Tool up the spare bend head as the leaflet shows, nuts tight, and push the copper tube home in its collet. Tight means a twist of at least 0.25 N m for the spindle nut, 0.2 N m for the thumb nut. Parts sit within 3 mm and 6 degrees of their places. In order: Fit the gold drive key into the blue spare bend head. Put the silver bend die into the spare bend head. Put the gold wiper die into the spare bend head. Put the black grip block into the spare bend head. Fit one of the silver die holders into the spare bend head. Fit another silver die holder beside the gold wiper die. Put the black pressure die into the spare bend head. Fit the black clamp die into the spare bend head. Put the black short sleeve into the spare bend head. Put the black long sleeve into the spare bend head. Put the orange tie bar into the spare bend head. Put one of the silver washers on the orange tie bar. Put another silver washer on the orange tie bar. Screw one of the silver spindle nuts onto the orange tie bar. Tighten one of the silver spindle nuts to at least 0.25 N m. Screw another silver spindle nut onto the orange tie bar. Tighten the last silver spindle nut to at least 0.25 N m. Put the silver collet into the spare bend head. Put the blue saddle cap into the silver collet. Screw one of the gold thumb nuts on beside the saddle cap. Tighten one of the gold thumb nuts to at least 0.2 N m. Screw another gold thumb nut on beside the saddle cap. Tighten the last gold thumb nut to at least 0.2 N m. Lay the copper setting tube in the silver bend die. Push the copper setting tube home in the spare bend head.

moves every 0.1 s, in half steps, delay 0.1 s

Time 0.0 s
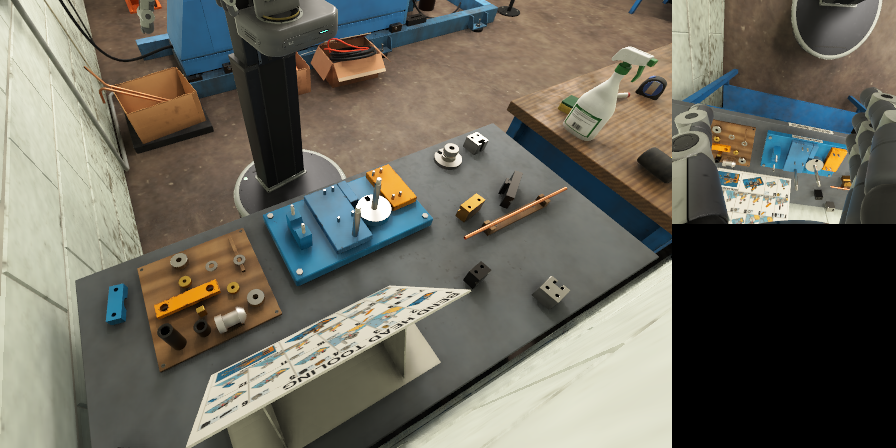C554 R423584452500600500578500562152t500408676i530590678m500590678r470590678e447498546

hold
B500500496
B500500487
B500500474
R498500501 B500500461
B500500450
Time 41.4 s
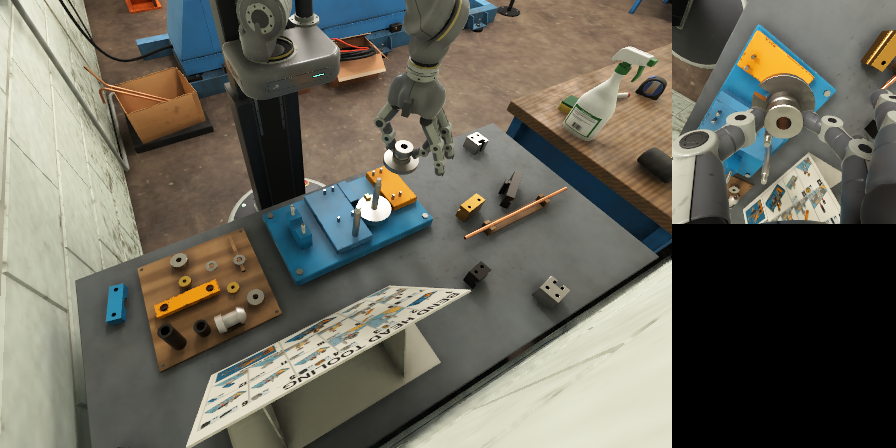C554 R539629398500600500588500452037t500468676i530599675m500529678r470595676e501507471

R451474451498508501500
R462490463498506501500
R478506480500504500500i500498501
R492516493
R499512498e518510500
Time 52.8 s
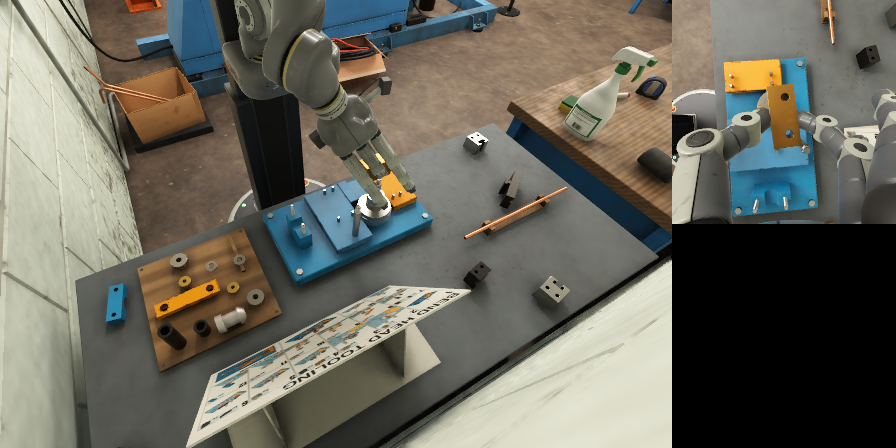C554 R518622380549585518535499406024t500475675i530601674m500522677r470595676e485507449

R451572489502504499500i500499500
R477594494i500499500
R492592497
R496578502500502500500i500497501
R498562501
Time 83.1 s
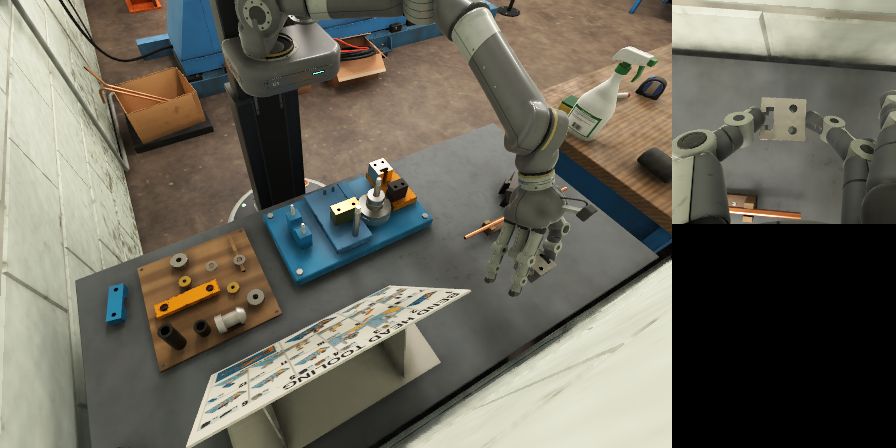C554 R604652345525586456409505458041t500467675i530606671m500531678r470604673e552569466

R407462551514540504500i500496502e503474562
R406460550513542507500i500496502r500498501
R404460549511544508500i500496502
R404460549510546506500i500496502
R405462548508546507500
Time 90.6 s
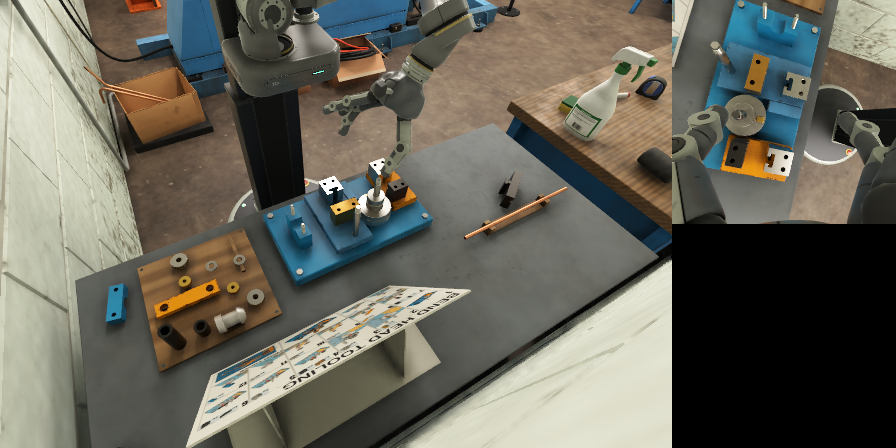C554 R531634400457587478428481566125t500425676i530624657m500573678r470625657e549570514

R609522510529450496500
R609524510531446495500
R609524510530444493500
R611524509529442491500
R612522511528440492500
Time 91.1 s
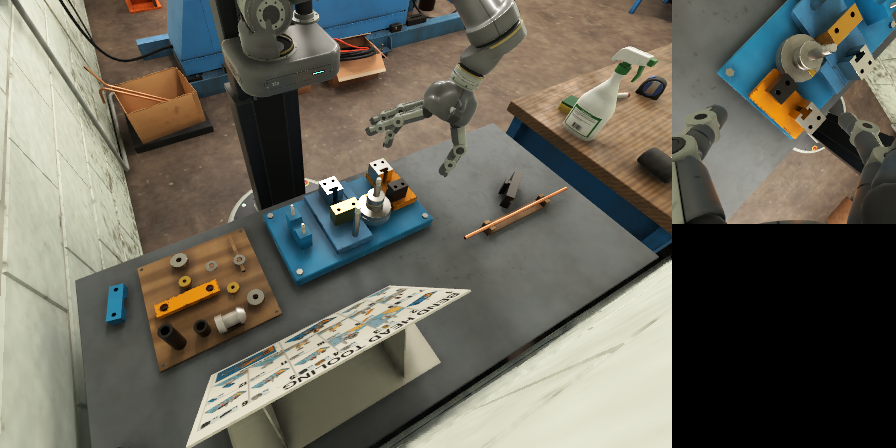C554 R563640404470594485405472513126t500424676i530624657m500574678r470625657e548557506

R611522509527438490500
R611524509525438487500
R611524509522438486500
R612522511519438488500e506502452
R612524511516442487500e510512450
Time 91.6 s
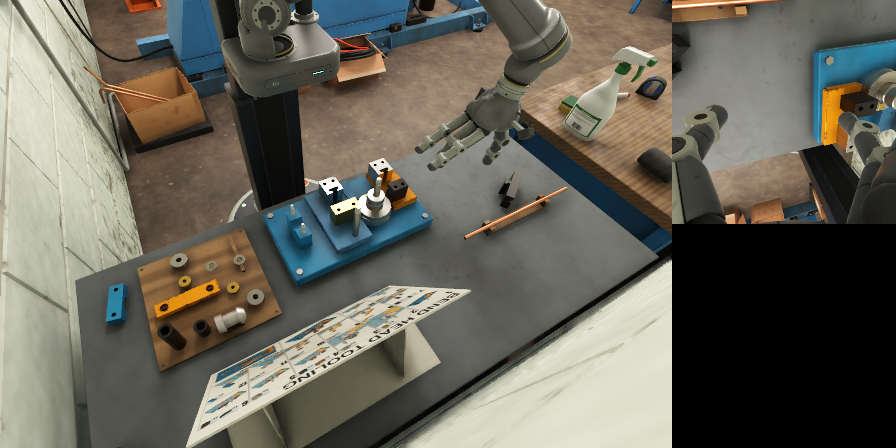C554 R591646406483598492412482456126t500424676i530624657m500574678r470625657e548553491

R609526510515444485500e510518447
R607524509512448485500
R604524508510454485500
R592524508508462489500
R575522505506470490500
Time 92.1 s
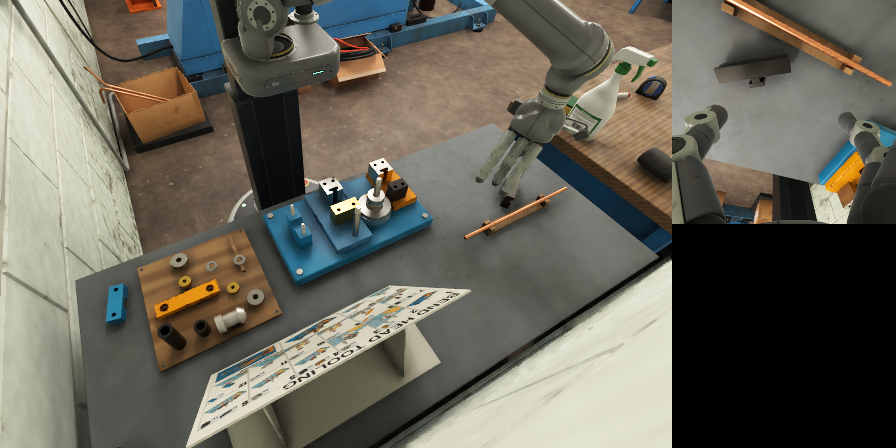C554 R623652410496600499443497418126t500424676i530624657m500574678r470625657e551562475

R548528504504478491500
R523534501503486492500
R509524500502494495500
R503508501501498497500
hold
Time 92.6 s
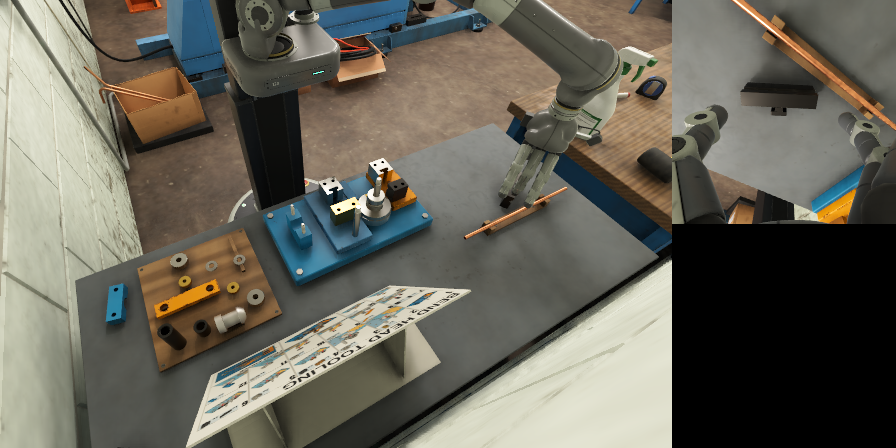C554 R628657410500600500451500413126t500424676i530624657m500574678r470625657e552567470

hold
R499516503
R501532506
R501540506
R503540505
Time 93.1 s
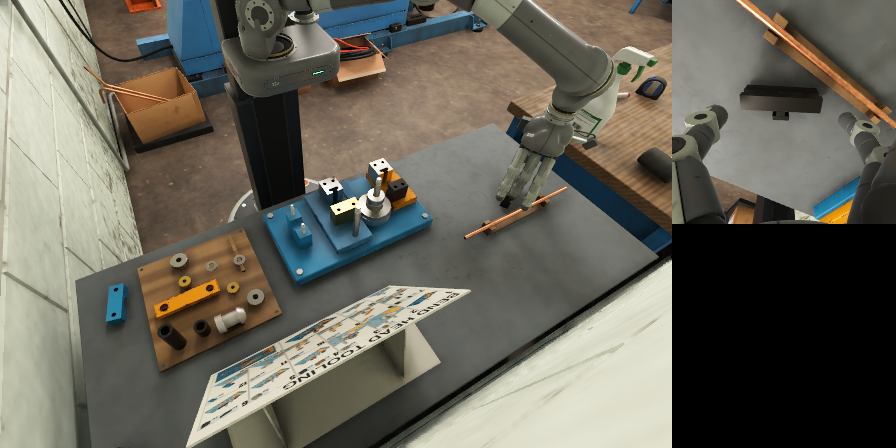C554 R628663411500600500451500413126t500424676i530624657m500574678r470625657e553570471

R499538503
R500530500
R500522500
R498516501
R500508500
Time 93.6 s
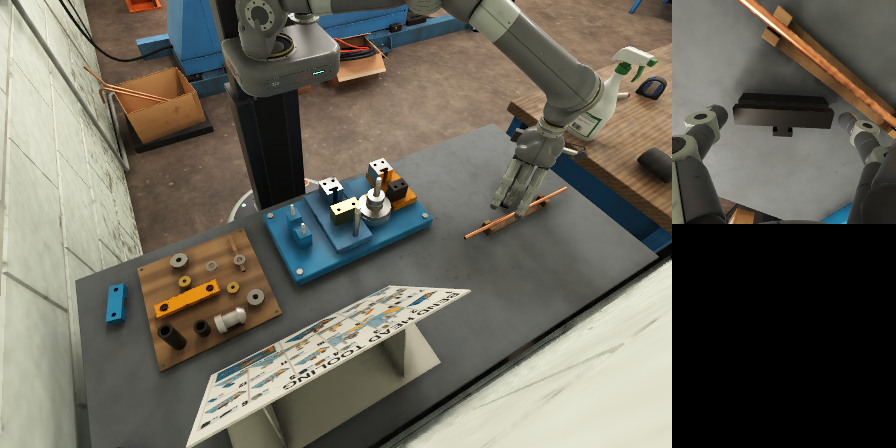C554 R628671412500600500451500413126t500424676i530624657m500574678r470625657e554574471

R500502500
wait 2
Rt500505500m500496500
Rt500512500m500489500
Rm500489500
Rt500508500m500489500
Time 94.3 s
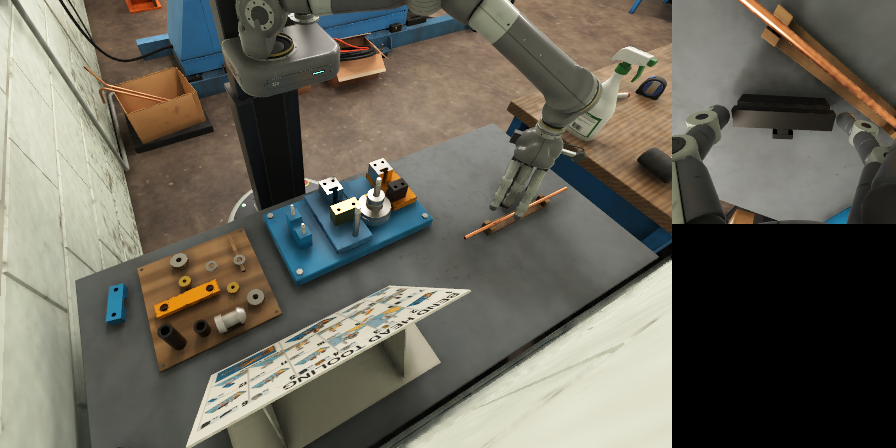C554 R628671412500600500451500413112t500431676i530624657m500567678r470625657e554574471

Rt500501500m500495500
Rt500499501i500499501m500492501r500499501
Rt500511501i500494505m500475499r500495504
R500496500t500523501i500493506m500460496r500493506
R501482502t500527500i500492506m500457494r500492506
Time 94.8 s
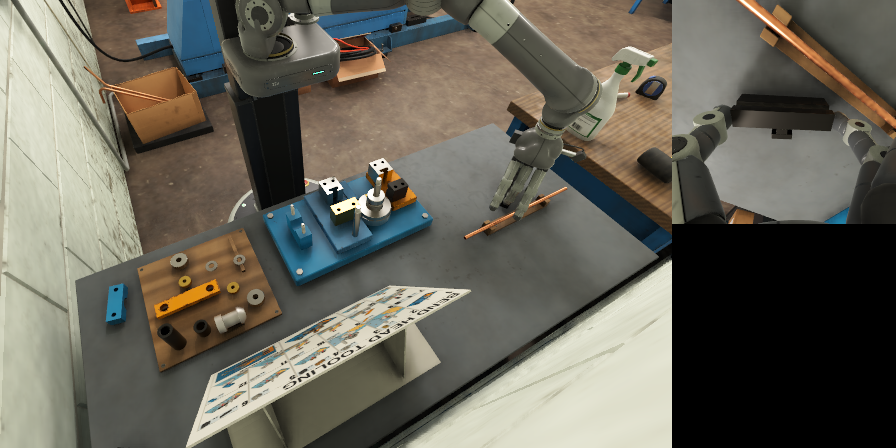C554 R628671411500600500451500413104t500433677i530621660m500560678r470622659e554574470

R498462501t500531498i500492506m500454492r500492506e495480512
R485436497499502498500t500532498i500492506r500492506e492458520
R465416494i500492505r500492505e488438524
R434422487500506500500t500530498i500492505m500456492r500492505e481424533
R407440483500510500500t500529498i500492505m500457492r500492505e476418535
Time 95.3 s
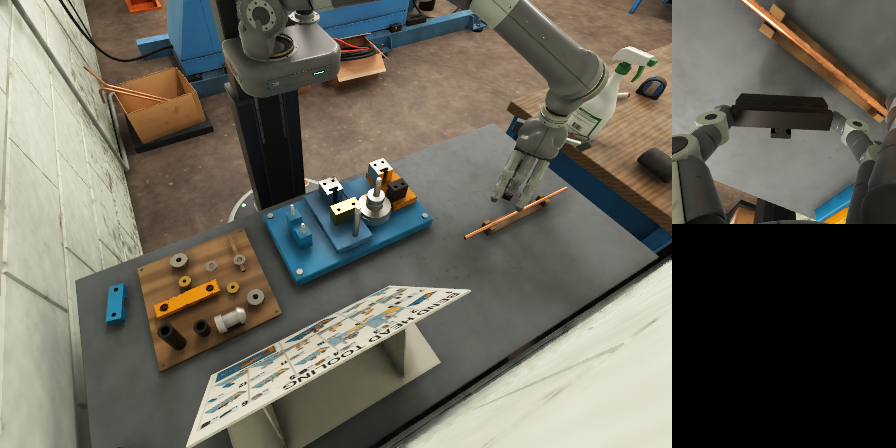C554 R621656410501600500449501414103t500433677i530608669m500559679r470608669e551561477

R395454481501512502500t500528499i500492505m500458493r500492504e470422529
R393456482501512502500t500527499i500492504m500459493r500492504e468428521
R395456481499514503500t500526499i500494503m500460494r500493504e468434517
R395456481499516503500i500496502m500461494e466438513
R394456479501516502500t500525499i500496502m500462494r500495503e464442510
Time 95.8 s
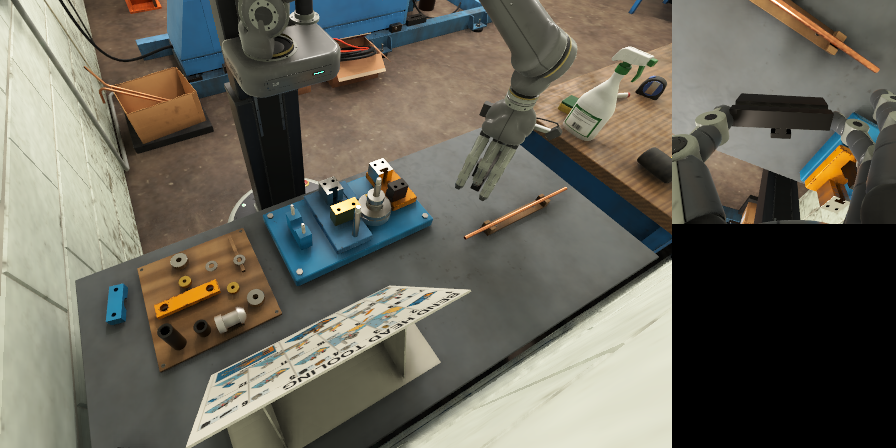C554 R592646405501600500438501422103t500433676i530598675m500560679r470598675e542541484

R391458478501516502500
R391458478501516502500t500530498m500456492r500498501
R394456479499516503500t500531499m500455492
R395456481499518503500t500531498
R395456481501518502500
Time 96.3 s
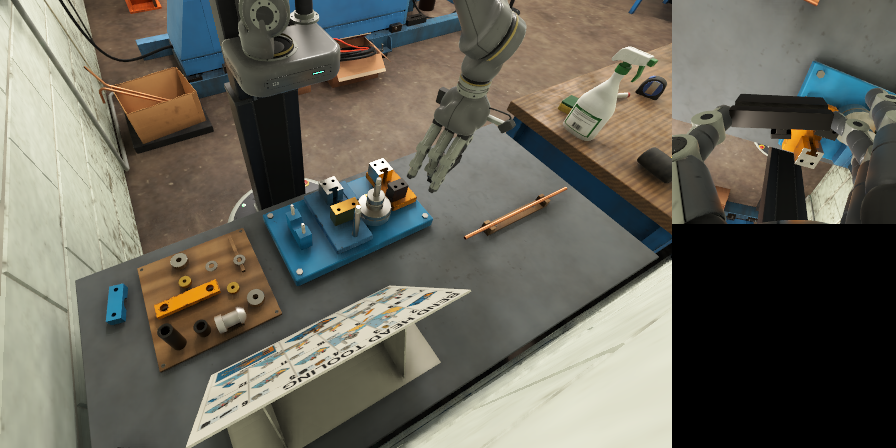C554 R565637400501600500428501431103t500433676i530595676m500560679r470595676e531526485

R395456481501516502500e463464499
R392456480501516502500
R392456480501516502500
R389456479499516503500
R390456481499514503500
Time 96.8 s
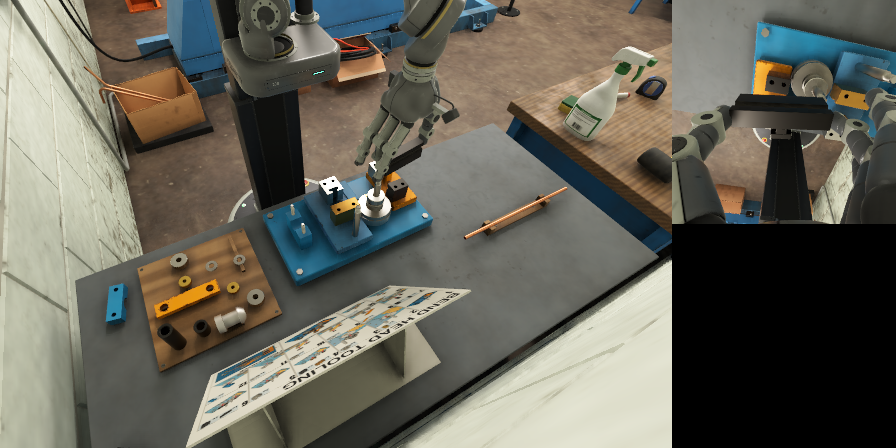C554 R535626395502600500418501443103t500433676i530595677m500559679r470595676e518515484

R393462482501514502500
R397488480501512502500
R405520478501510502500
R438556485499506503500
R472580494e536528461
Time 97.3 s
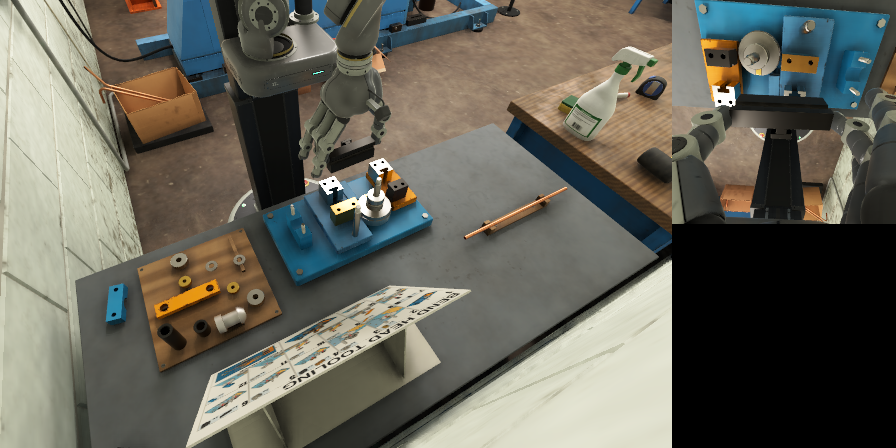C554 R508626390501600501412502453103t500433676i530595676m500560679r470595676e512511476

R493578499e542534464
R499562498e532528470
R497544499e518520479
R497528499
R500510500
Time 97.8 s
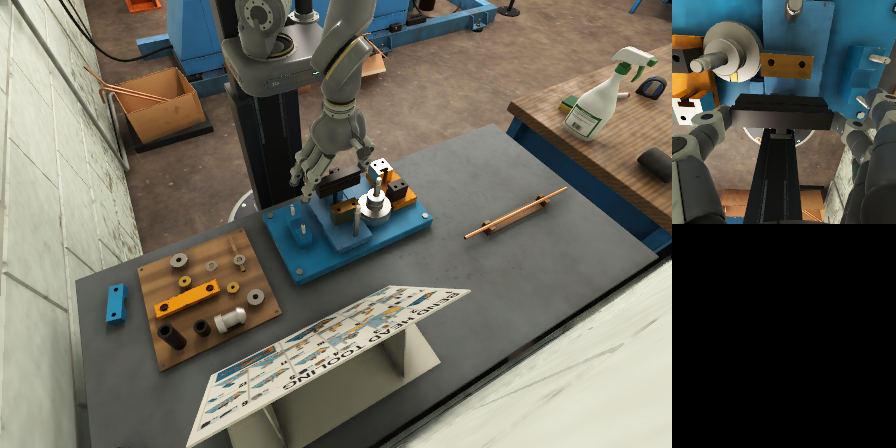C554 R505645390500600501412500453103t500433676i530595677m500560679r470595676e520518468

hold
R500494500
hold
hold
R500498500
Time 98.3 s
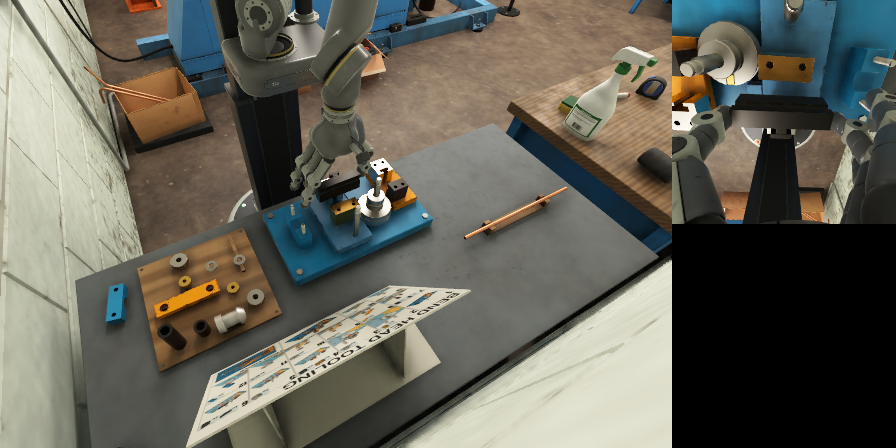C554 R506647390500600500412500453103t500433676i530595677m500560679r470595676e521518468

R500500500
R500500500501500502500
R500500500
R500500500499498503500
R500502500
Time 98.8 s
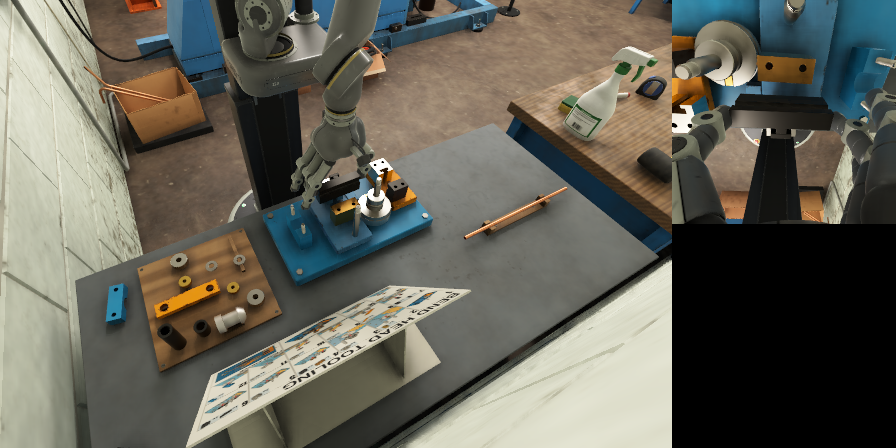C554 R506648390498600500412498452103t500433676i530595677m500560679r470595676e522520467

R501504502500500500500
R500504500
R500502500
R500502500
hold
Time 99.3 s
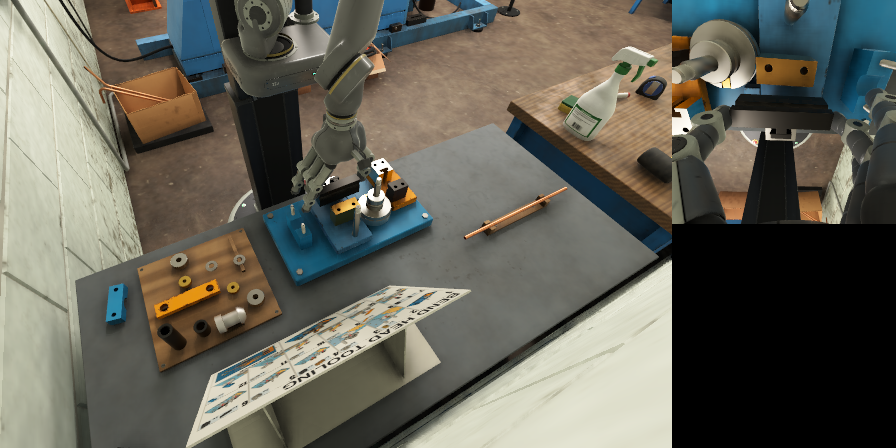C554 R506651390498600500412499453103t500433676i530595677m500560679r470595676e523521466

hold
hold
R498506501
R498518501
R500522500
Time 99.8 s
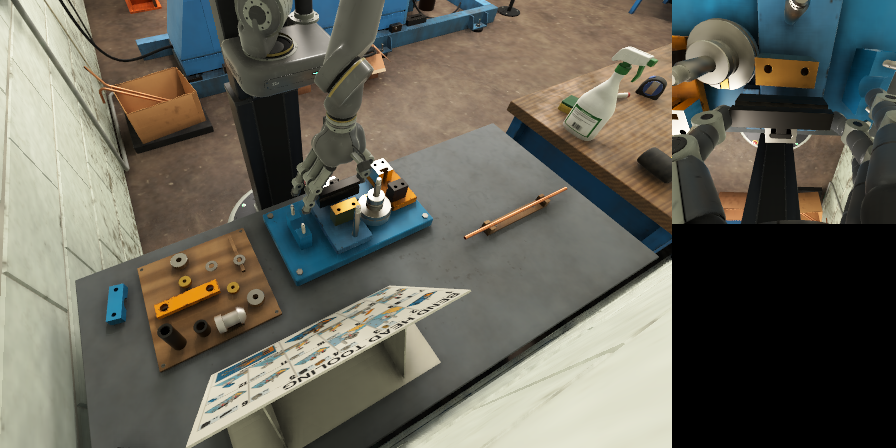C554 R506654390498600500412499453103t500433676i530595677m500560679r470595676e524522464

R500520500499500498500
R500516500
R500510500
R500502500
hold
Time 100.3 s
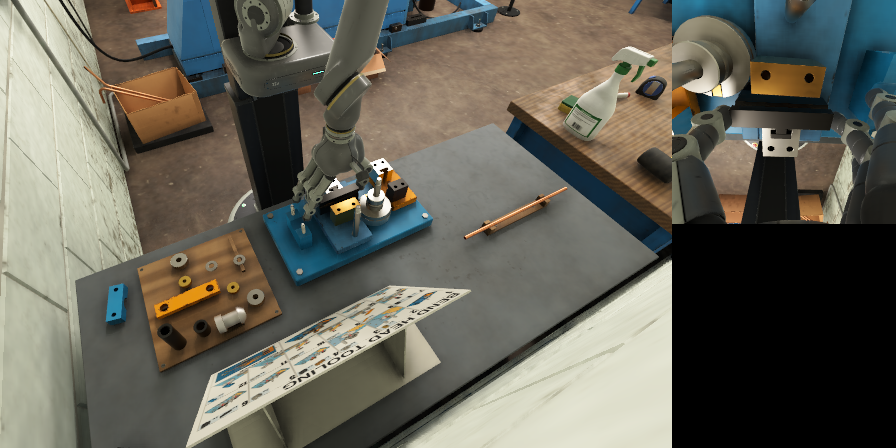C554 R506659390499600500412499453103t500433676i530595677m500560679r470595676e525524462

hold
R500500500t500516500m500476498
Rt500500499m500500501
Rt500499500m500501500
R500496500t500497500m500502500
R500488500t500498501
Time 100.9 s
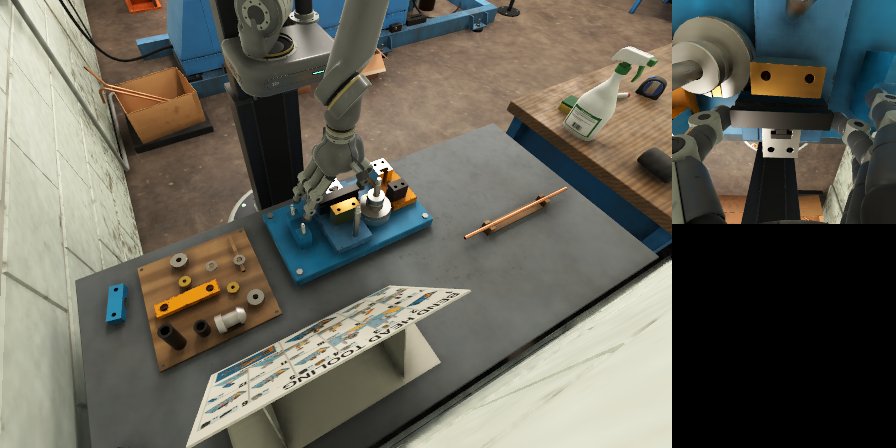C554 R506658390499600500412499453109t500430676i530595677m500563679r470595676e525524462

R500480500
R500474500t500501500
R498474501t500503500
R498482501t500502500i500514493m500506500r500514493
Rt500500499i500519490r500519489
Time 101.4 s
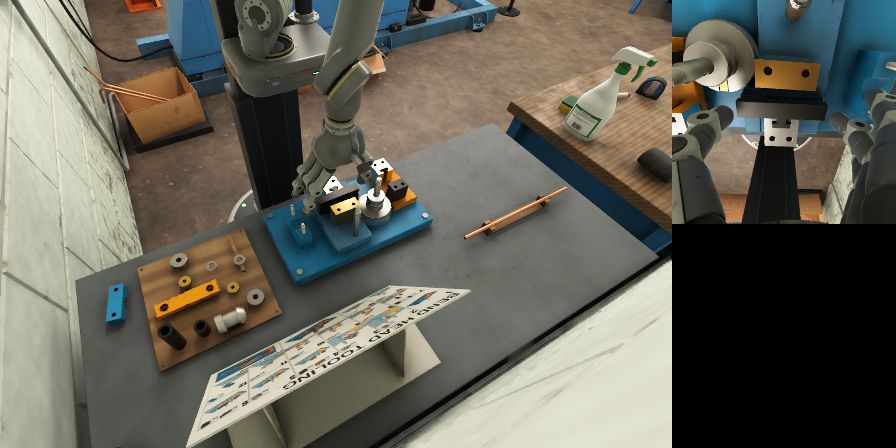C554 R506652390499600500412499453111t500431676i530602673m500566679r470602673e523521465

Rt500499500i500517490m500506500r500519489
Rt500498500i500512491r500515489
Rt500497500i500509493r500511491
R500500500i500510492r500505496
R500496500i500508494m500498500r500507493
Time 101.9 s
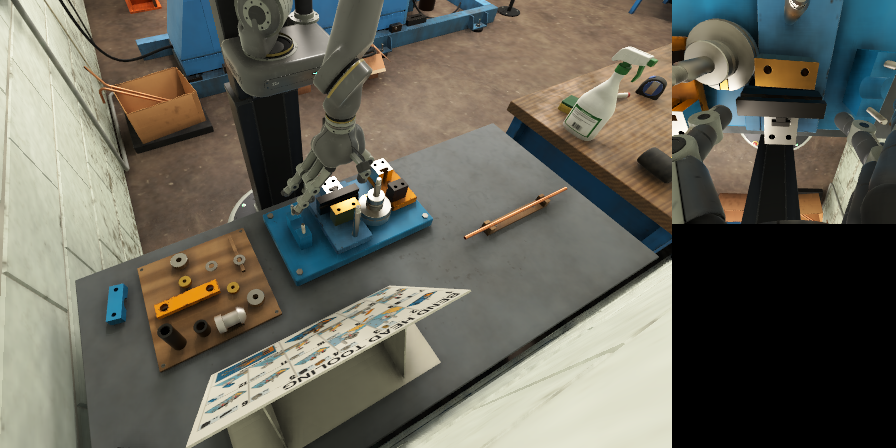C554 R506652389499600500412499453118t500428676i530620661m500569679r470618663e523521465

R497478495t500509500m500490499
R488458486500502500500t500513500
R467462463496506502500t500511500m500489500
R446476440493510504500t500507500m500488500
R432486427492514506500t500504500m500488500e506520456
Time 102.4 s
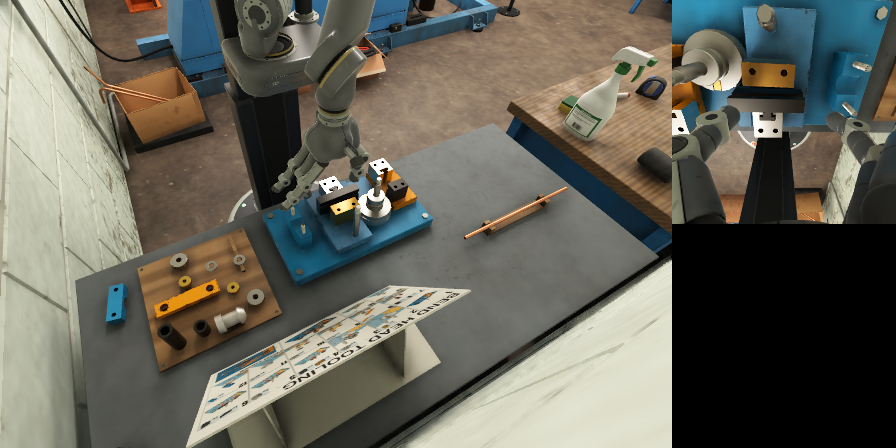C554 R497644380497600497409496458090t500440676i530624658m500553678r470619662e520519462

R425486422489518506500t500505500m500488500e508524451
R423486423486520507500t500507500m500488500
R423486423483520507500t500509500m500488500
R427486421483522507500t500509500m500495500
R430486419480526506500t500511500m500496500
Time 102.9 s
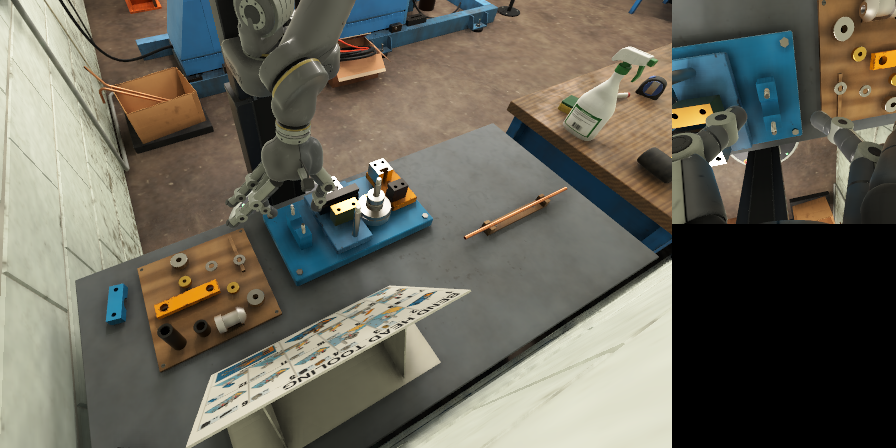C554 R477641360490599487404487476067t500448676i530624658m500539678r470619662e521526448

R431486417479526507500t500512500
R435486415479524507500t500502499m500495499
R438486413478524505500t500509498i500498501m500482496r500503498
R442488411477524503500t500501500i500501499m500499500r500505495
R442490408477524503500t500510499i500499500m500491498r500503497e496546446
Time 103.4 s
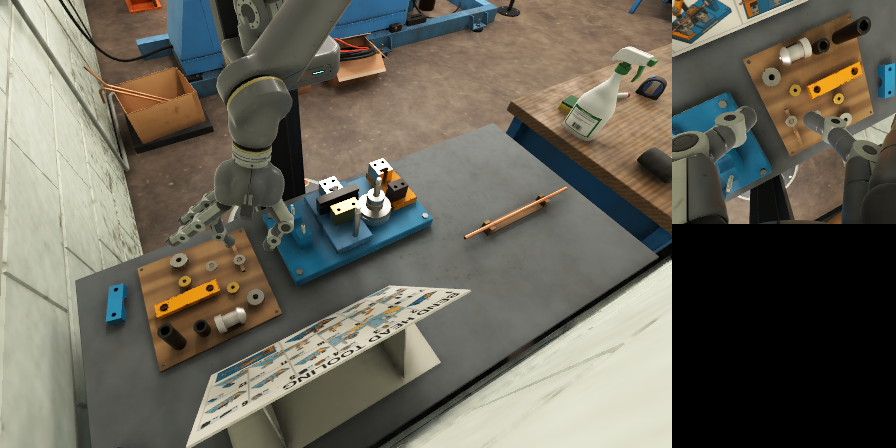C554 R459637335480594472402480503045t500459675i530620661m500528676r470621660e520536433

R446490406479522502500t500502501i500505496m500509502r500504497e493548445
R449490407478520501500e487546446
R448490405478520501500i500505496e481546447
R451490404478518501500i500504496
R452490401478518501500i500502498
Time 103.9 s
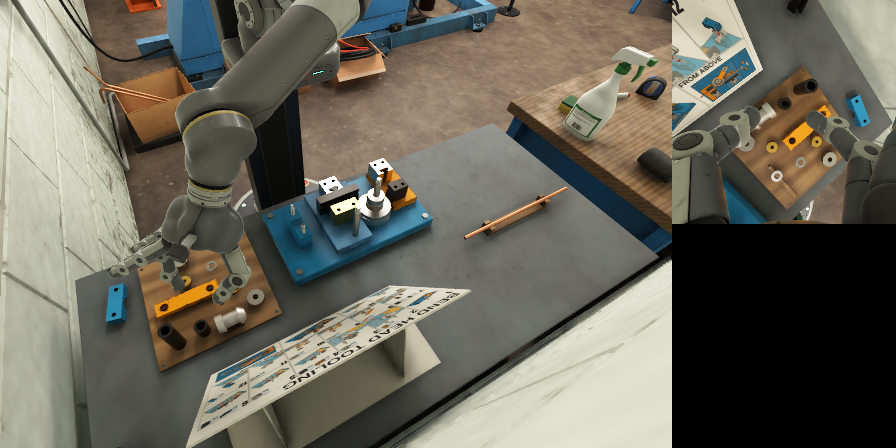C554 R442634306472587459406483528051t500461676i530624658m500536678r470625657e515549417

R452490401478518501500
R452490401477516499500
R454492400477516499500
R454492400477516499500
R457492401476514497500
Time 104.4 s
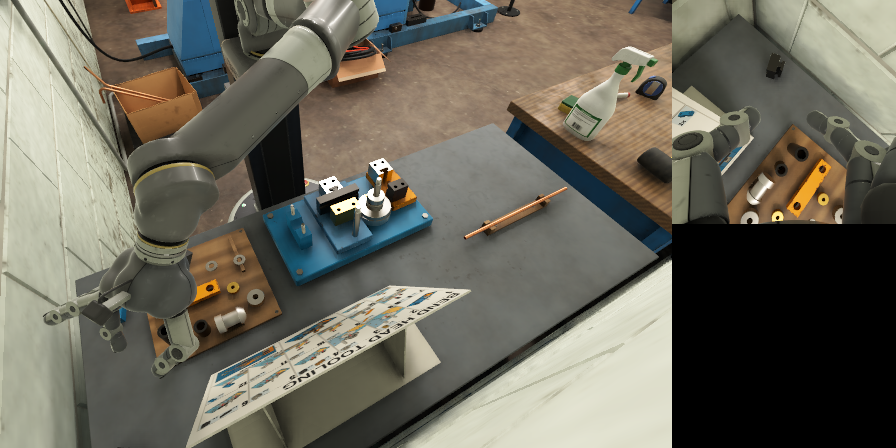C554 R429632281465579450411489545052t500461676i530625657m500536678r470625657e502565401

R454494400478514496500
R453510403478514498500
R458534411480510497500
R473562435486504499500
R484584461
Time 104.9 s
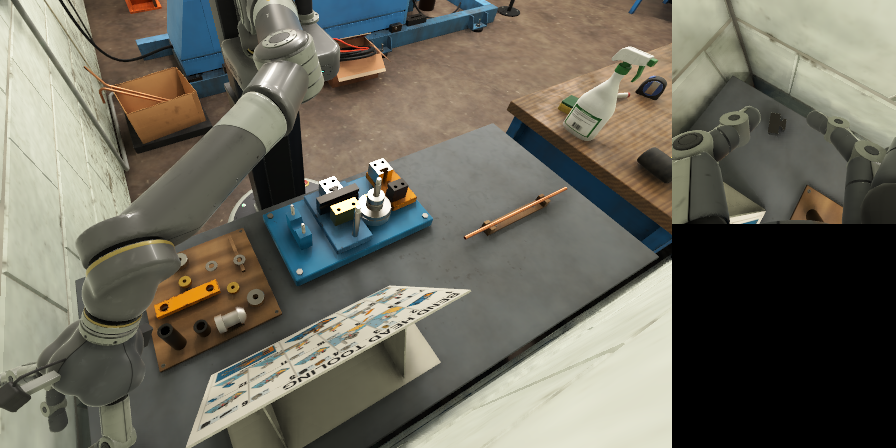C554 R417639257461572443417499556052t500461676i530625657m500536678r470625657e479584389

R497584481e477558492
R503574494e497546499
R504558500
R503542501
R502522499
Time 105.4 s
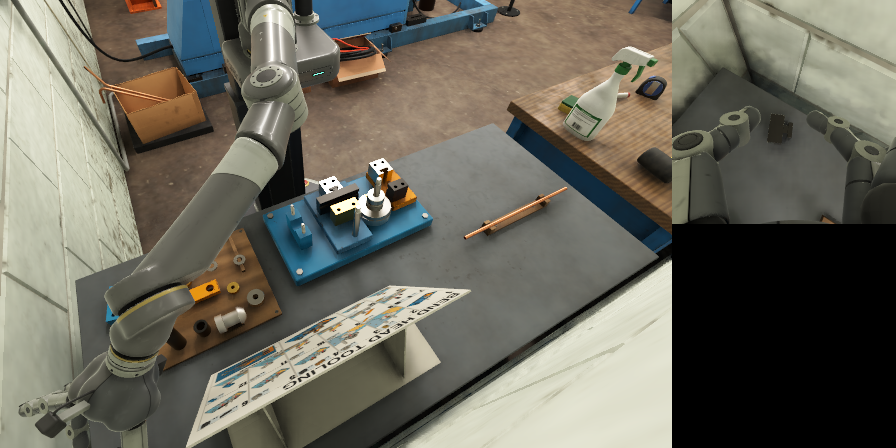C554 R417658255461571441417500555052t500461676i530625657m500536678r470625657e476596388

hold
hold
hold
hold
R501514502499506498500
R503530501499510498500
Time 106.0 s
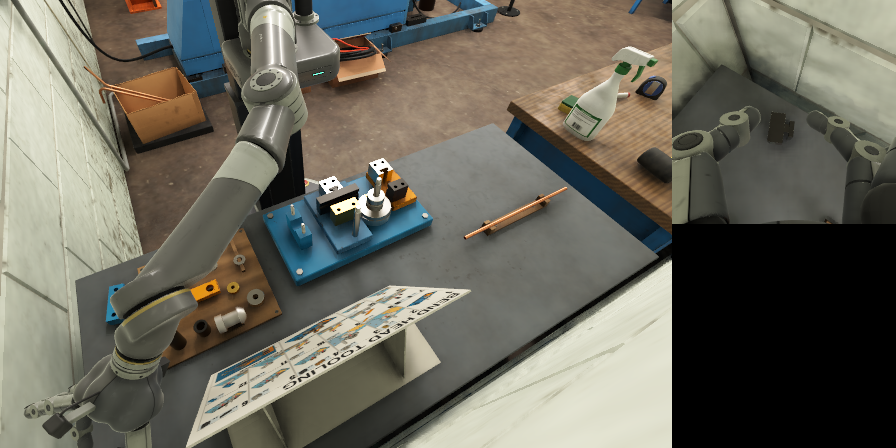C554 R417660255460571442418501557052t500461676i530625657m500536678r470625657e475597388

R503540501500510500500
R502540499500508500500
R500536500
R500530500
R502522499
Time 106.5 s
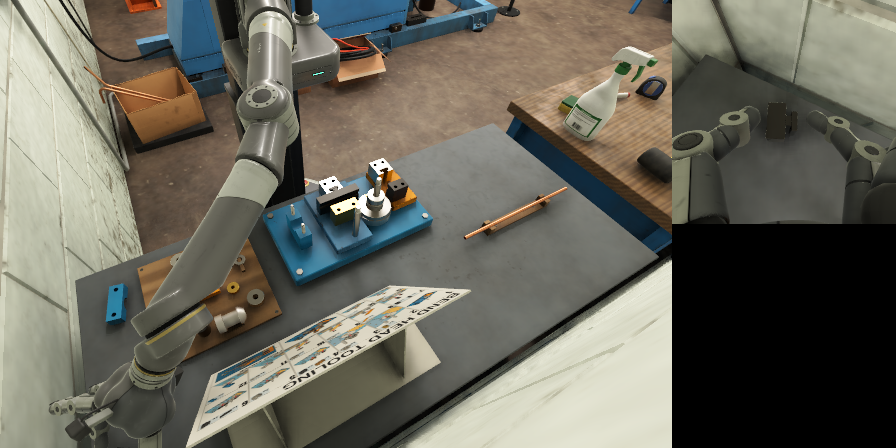C554 R417670255457571444421501561052t500461676i530625657m500536678r470625657e471605388

R501516502
R498508501
R500502500
hold
hold
Rt500504500m500496500
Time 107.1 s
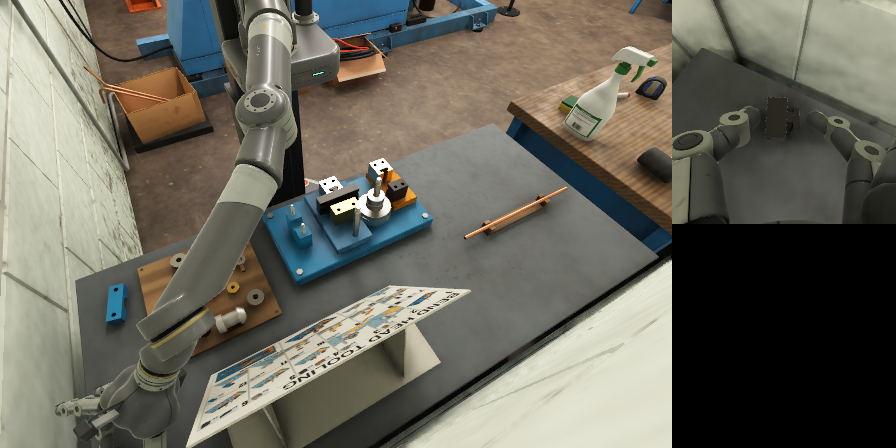C554 R417672255457571444421501561051t500461676i530625657m500536678r470625657e470606389

Rt500512500m500488500
Rt500512500m500488500
Rt500512500m500488500
Rt500506498i500498502m500492497r500498502
R498500501t500514495i500494505m500478491r500493506
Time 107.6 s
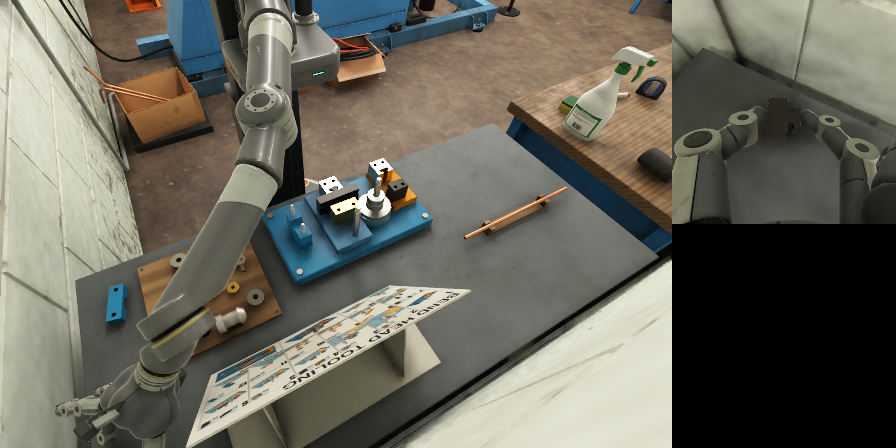C554 R417672255457571444421501561032t500471676i530624658m500526678r470624658e471606389

Rt500523490i500493506m500464483r500493506
R500496500t500525489i500492506m500463482r500492506
R500480500t500527489i500492506m500461481r500492506
R499460503t500526490i500492506r500492506
R499434507i500492505r500492505
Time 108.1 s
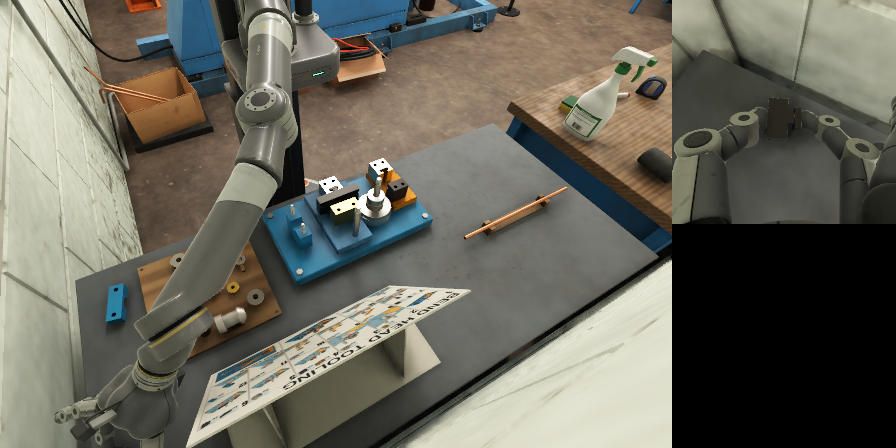C554 R417668255457571444421501561029t500473675i530613666m500525677r470613667e472603388

R499420516i500492505r500492505
R495430537500502500500i500492505r500492505e567448512
R490448555i500492505r500492505
R489456560501504502500i500492504r500493504
R488458563
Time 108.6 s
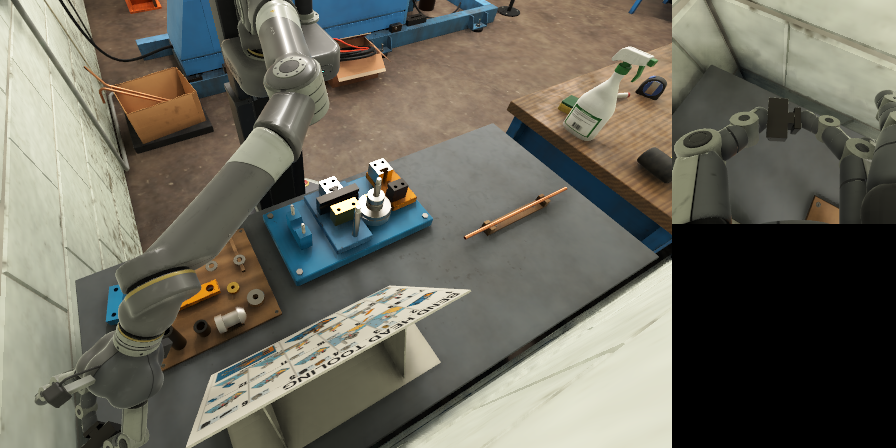C554 R415652266457571444421501562029t500473675i530600674m500525677r470601674e489588392

R486460580502504499500
R483460597502506499500i500496501r500498501e559426534
R488460610e561426542
R502458619503506501500e565420554
R518458628502510499500e569420566
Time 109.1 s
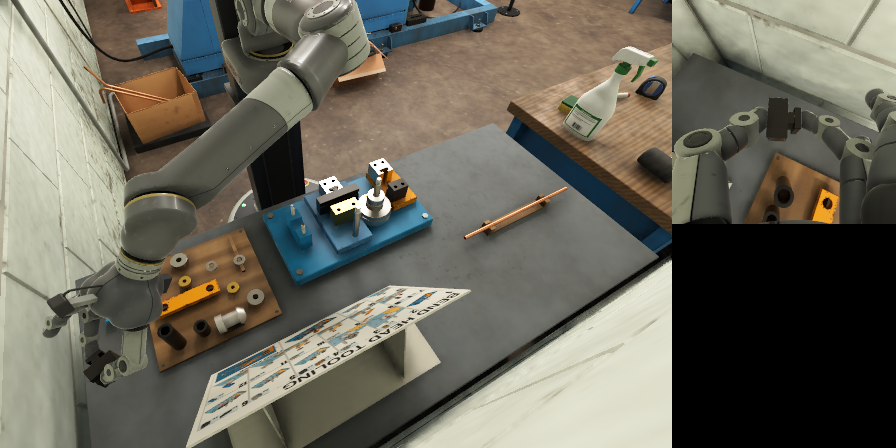C554 R413640297455571446424501565029t500473675i530594676m500525677r470598676e506566403

R548462633502510499500
R572466627503510501500
R589470613503510501500
R596474605503508501500
R603478597503508501500
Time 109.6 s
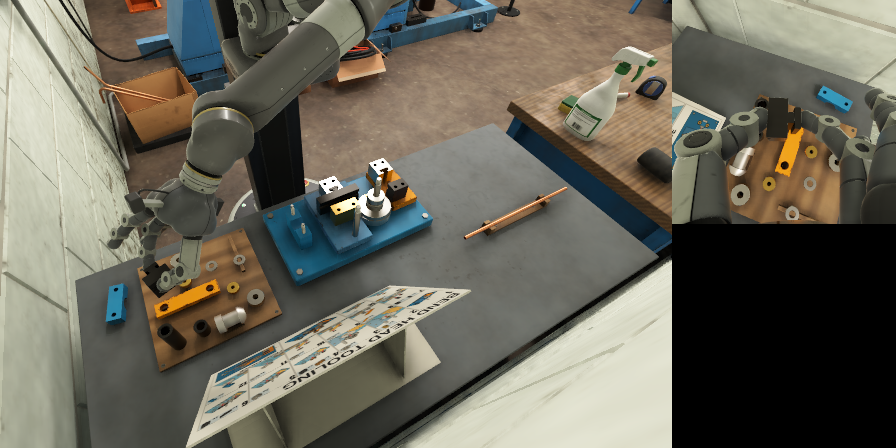C554 R435633330451572450429501570029t500473675i530594676m500525677r470598676e530553431

R607480591502510499500
R613482585502510499500
R616482583501508502500
R620484581501508502500
R624484581501510502500
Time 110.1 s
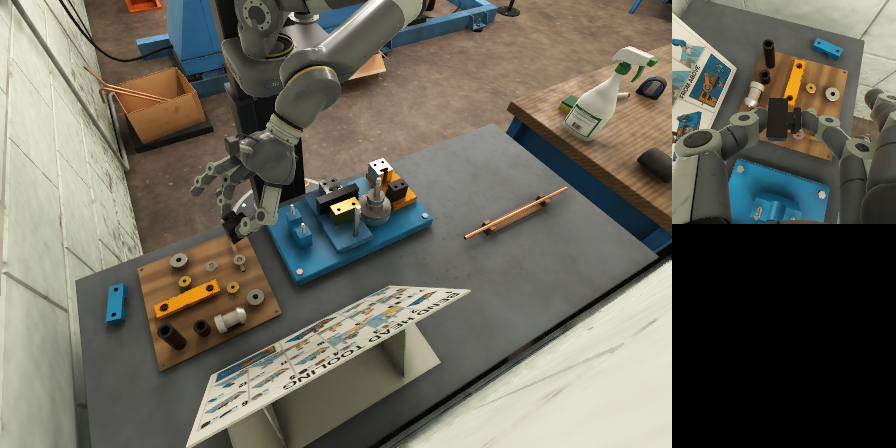C554 R467629354448572454434501575029t500473675i530594676m500525677r470598676e551565467

R626486580501510502500
R627488578500510500500
R631490576502510499500
R632492575503508501500
R636494569501508502500
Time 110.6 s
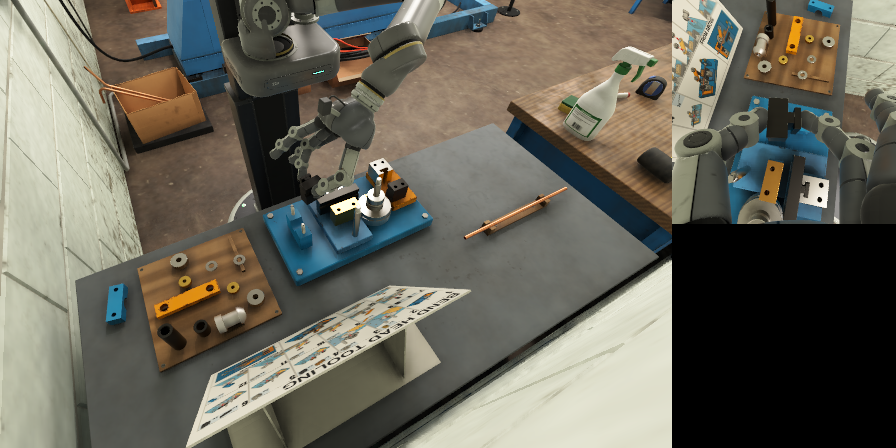C554 R499627374445572458440500580029t500473675i530594676m500525677r470598676e554581501

R638496565501510502500
R641496561500510500500
R642498559500508500500
R644500559500508500500
R644504559500508500500
